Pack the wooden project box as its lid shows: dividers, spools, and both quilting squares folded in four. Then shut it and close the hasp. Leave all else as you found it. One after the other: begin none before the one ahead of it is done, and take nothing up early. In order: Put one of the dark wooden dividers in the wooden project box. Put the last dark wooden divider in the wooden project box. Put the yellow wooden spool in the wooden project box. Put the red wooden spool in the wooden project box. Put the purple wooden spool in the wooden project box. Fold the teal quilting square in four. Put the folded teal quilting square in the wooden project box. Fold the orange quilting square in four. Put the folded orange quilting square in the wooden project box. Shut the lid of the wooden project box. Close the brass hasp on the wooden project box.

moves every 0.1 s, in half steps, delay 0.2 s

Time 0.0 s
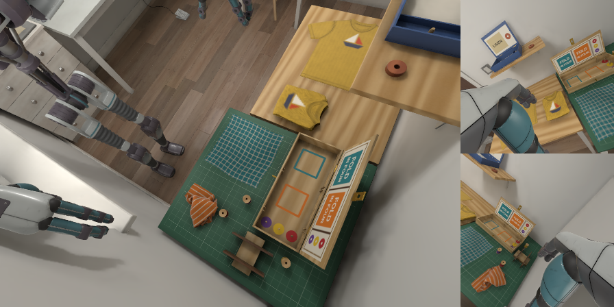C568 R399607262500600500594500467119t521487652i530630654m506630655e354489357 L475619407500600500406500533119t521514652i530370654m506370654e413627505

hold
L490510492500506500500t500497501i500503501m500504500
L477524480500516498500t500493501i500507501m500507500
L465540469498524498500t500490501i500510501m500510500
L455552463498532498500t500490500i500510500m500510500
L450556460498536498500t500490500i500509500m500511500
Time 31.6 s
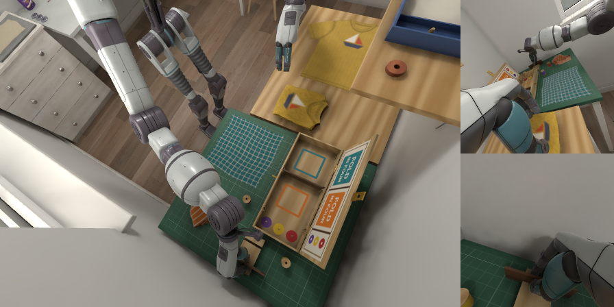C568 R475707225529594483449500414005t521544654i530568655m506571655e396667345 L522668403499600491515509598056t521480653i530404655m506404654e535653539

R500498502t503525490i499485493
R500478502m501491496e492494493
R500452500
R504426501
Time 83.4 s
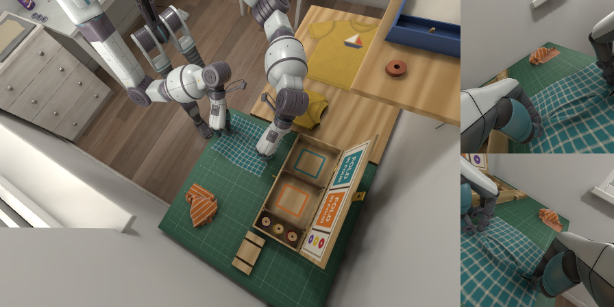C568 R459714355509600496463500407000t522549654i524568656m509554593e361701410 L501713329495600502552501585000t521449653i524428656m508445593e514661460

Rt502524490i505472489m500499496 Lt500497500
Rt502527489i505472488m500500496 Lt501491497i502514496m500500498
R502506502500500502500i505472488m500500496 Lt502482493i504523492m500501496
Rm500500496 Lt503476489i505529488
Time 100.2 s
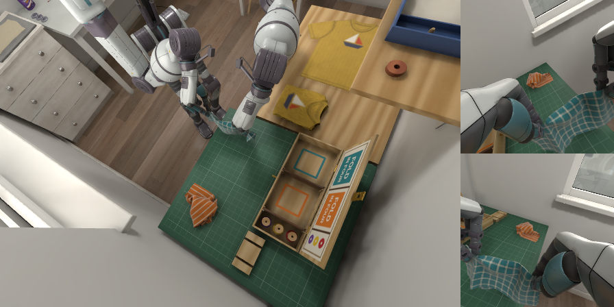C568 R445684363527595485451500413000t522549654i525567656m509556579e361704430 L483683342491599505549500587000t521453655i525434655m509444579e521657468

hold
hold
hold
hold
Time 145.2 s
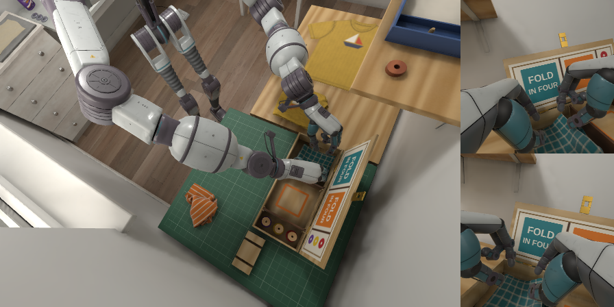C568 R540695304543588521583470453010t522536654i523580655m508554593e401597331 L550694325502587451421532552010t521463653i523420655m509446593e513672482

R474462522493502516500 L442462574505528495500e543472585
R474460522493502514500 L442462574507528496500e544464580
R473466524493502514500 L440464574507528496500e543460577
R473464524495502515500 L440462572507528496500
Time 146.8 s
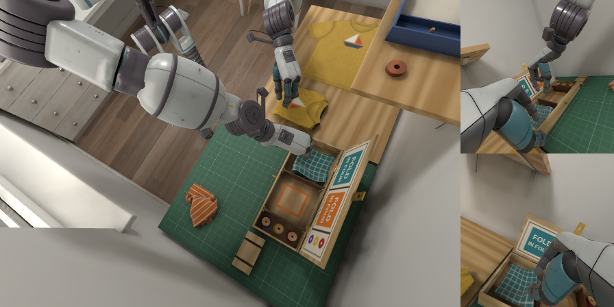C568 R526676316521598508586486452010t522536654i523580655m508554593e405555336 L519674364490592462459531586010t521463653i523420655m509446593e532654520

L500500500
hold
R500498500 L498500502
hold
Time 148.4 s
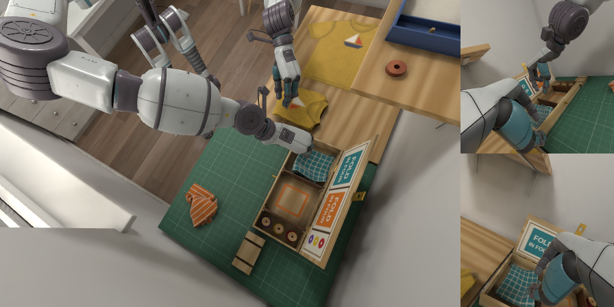C568 R526676316520598508586486452010t522536654i523580655m508554593e393571327 L518674364490592462459531586010t521463653i523420655m509446593e531654520

Re464574485
Re467578489 L500502500
Re468578493
Re472580496
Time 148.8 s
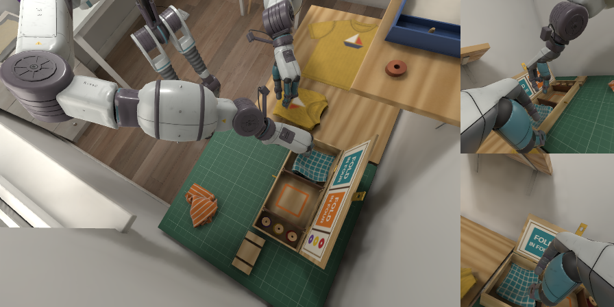C568 R526676316520598508586486451010t522536654i523580655m508554593e385586324 L519674364490592462459531586010t521463653i523420655m509446593e531653520

Re476582501
R502500502e478582505
Re483580508
R500504502e486582513
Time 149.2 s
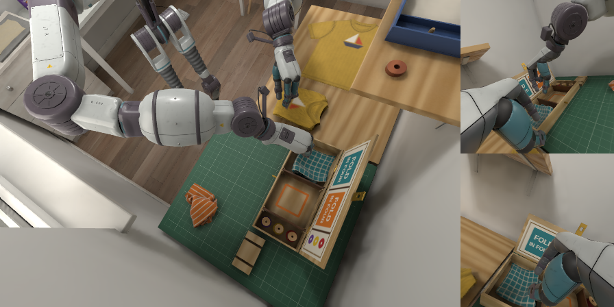C568 R526676316520598508586486452010t522536654i523580655m508554593e380602324 L519673364490592462459531586010t521463653i523420655m509446593e531653520

Re489582517
Re492580520
Re495582526
R502500502e500578529
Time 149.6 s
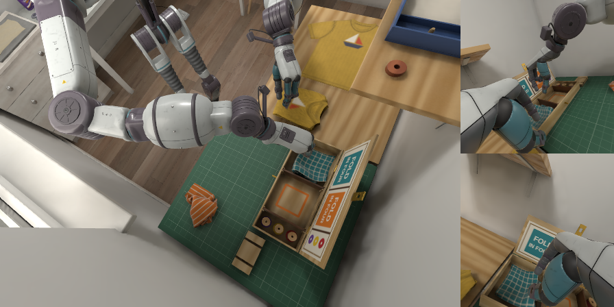C568 R526676316520598508586486451010t522536654i523580655m508554593e378619327 L519674364490592462459531586010t521463653i523420655m509446593e531654520

Re503576532
R500504502500500500500e508580535
Re511578541
Re514574546
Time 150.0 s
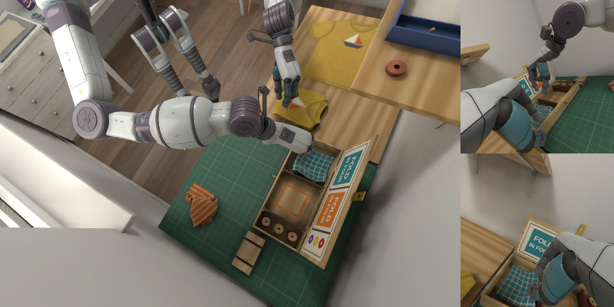C568 R526676316520598508586486451010t522536654i523580655m508554593e378636334 L519674364490592462458531586010t521463653i523420655m509446593e531654520

Re519572549
R500502502500500500500e521566549
Re515542532
hold
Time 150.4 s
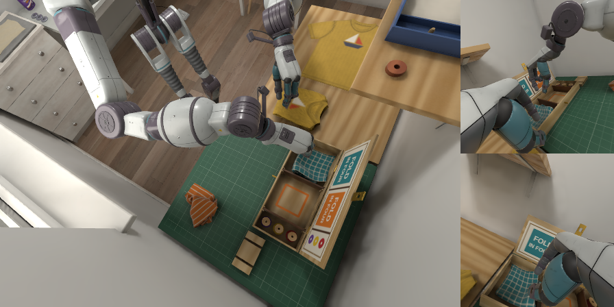C568 R526676316520597509586486452010t522536654i523580655m508554593e382651343 L519674364490592462458531586010t521463653i523420655m509446593e531654520

hold
R496502501500502500500 L498502498500502500500t500501500i500499500
R476496493502508498500t499497500i499503500 L489504494502514500500t500505500i500496500
R449488482503516495500t500494500i499506500 L479504488503528497500t500508500i499493500
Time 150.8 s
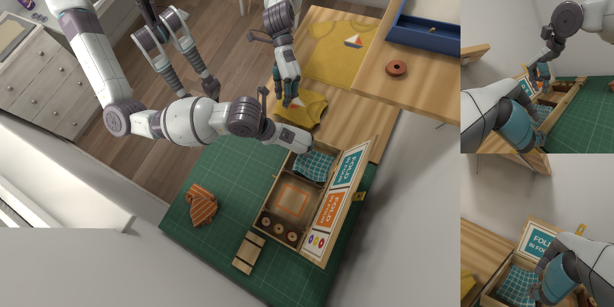C568 R525676316521597509586486451010t522536654i523580655m508554593e383652345 L518674364489592462460531586011t521464653i523420655m509446593e532654520

R420480472503524493500 L472502486505534497500
R401478466504530491500 L470502484505536497500i499496500
R392478466506534490500 L470504484505538497500
R392476466506534490500 L472504484505538497500
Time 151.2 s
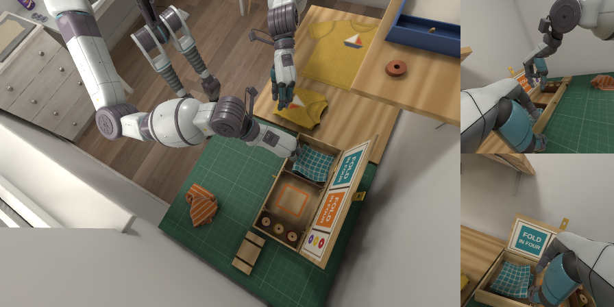C568 R511672311527596507576483438019t522531654i523585655m508555593e368657345 L513675362484593468480528594021t521471653i522413655m509446593e536648516

R394474466506534490500e409510503 L474504483506536499500
R394476466507534492500 L472504484506536499500
R394476464505534493500 L467506481505538497500
R394478464505534493500 L462506476503538497500
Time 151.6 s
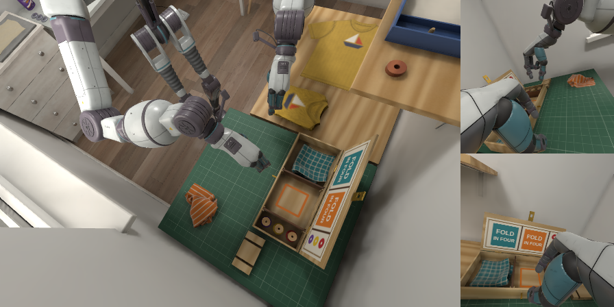C568 R489667304535594503557481420019t522530654i523585655m508555593e348660346 L507676359479595477506525597022t521471653i522412655m509446593e539642508

R392478466506534490500 L459508470502538498500e499496439
R393482468506534490500 L451512464500536498500
R393494470506536490500 L442518449496534499500
R394508476508536488500e419510532 L432526439490528500500
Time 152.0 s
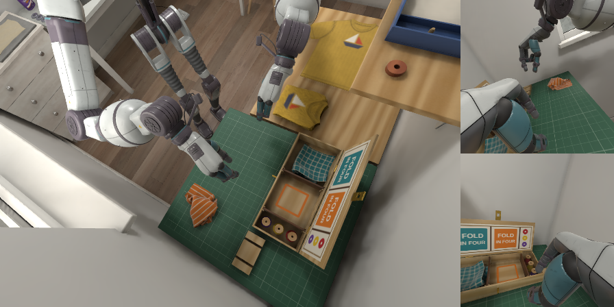C568 R466661297542591497534481408019t522530654i523585655m508555593e331662350 L498678353476596484533523592022t521471653i522412655m509446593e539642496

R398524483508536488500e419514540 L429528429484518501500
R401536489505536487500e425520551 L429528427480508504500
R405550496505536487500e430530564 L431528427478502505500
R408562501507536486500e436534573 L433532428477498507500
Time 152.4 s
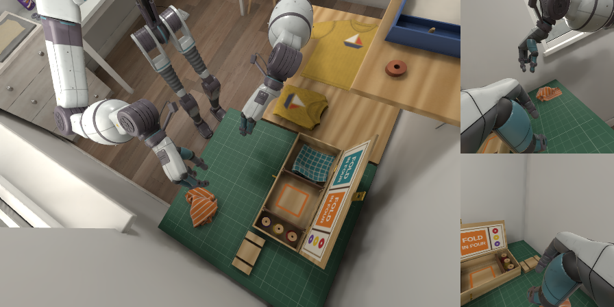C568 R445665293549586489507483402019t522530654i523585655m508555593e314665359 L483683338472594478546533583022t521471653i522412655m509446593e531650481

R413570503507536484500e444536580 L435532426475496507500
R415574502507536484500e449538585 L432532425475496506500
R413576505507536484500e456538589 L432532425475496506500
R413574505507538484500e465538592 L433532427475496507500
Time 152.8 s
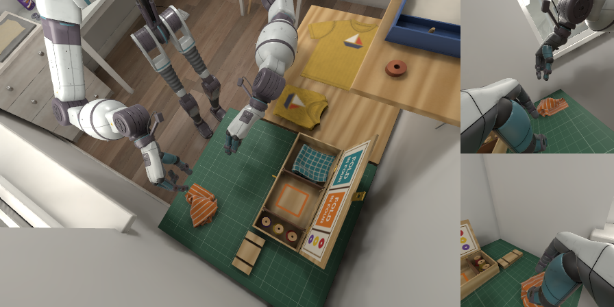C568 R427678293555581480481489403019t522530654i523585655m508555593e301672375 L468690322468587463543548577022t521471653i522412655m509446593e520661471

R417570506507536484500 L435534426475496507500
R426566506505532487500 L433536427475494506500
R442554504504526491500 L437532428477494505500
R460538503503518493500 L443528435478496505500
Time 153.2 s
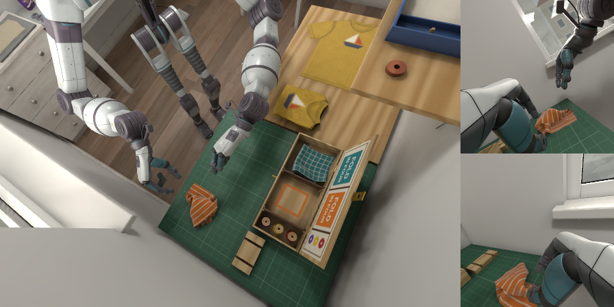C568 R408693294558575468454498411019t522530654i523585655m508555593e294679394 L452697304464577447538564567022t521471653i522412655m509446593e503672461

R480520500 L458522450482496504500
R494510501502504500500 L471518469488496503500
L489508486
hold
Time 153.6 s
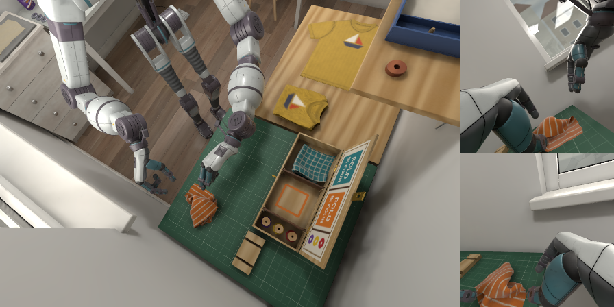C568 R404697294558574466449500414019t522530654i523585655m508555593e293682401 L444700295463570439536571560022t521471653i522412655m509446593e486679454

L502500500
Le504498499
hold
R500500498
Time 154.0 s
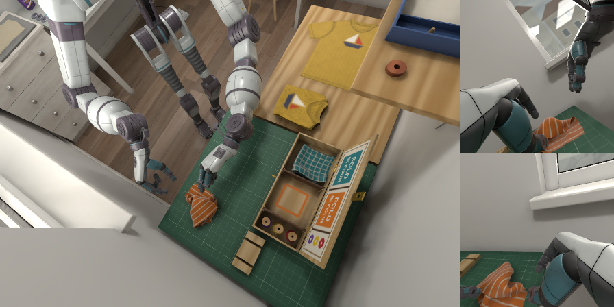C568 R404697294558574466449500414019t522530654i523585655m508555593e294682401 L444701294464570438535572560022t521471653i522412655m509446593e485680453

hold
hold
R500500498
Re495494495
R500500498
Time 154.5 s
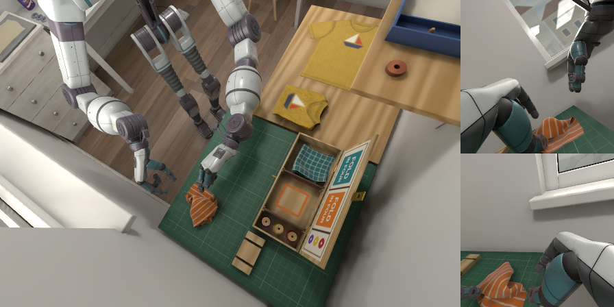C568 R404697294558574466449500414019t522530654i523585655m508555593e294682400 L444701294464570438535572560022t521471653i522412655m509446593e485679453

hold
hold
hold
L499516484
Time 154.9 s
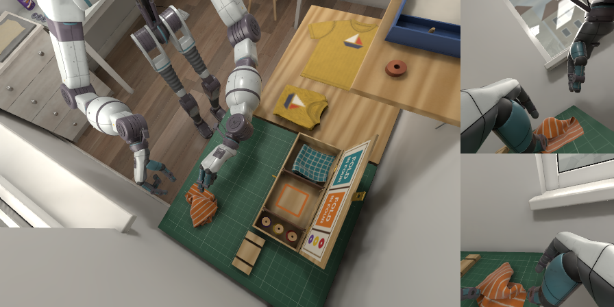C568 R404697294558574466449500414019t522530654i523585655m508555593e293681400 L444701294464570438535572560022t521471653i522412655m509446593e485679453

L497532468500502500500
L491536459
L489526457
L486516462e475486458
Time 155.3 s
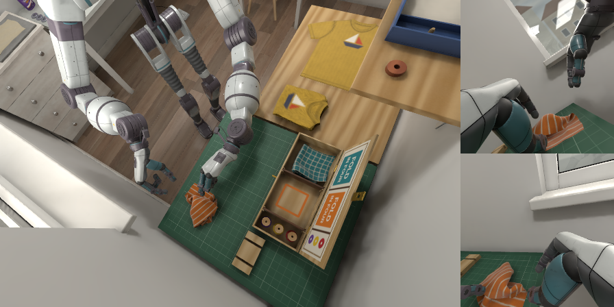C568 R404697294557574466449500414019t522530654i523585655m508555593e293681400 L443706289463569439536572560022t521471653i522412655m509446593e478679448

L485508467e490482463
L483504471e499478466
L484502473e501478469
L490500484e502486481
